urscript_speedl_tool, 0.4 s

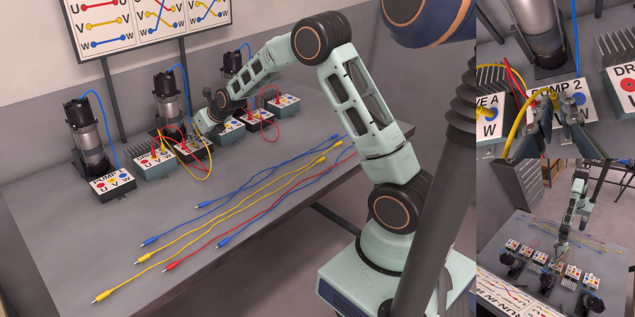R -172 637 1071, -48 72 49, 73 2 68, 11. Base. Camera 715, -2 56 83, 100 4 0

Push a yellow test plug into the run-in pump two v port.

speedl(in_tool([-0.019, 0.000, 0.014, 0.00, 0.00, 0.00]), a=5)
rq_move(255)
set_base([0.000, 0.000, 0.000])
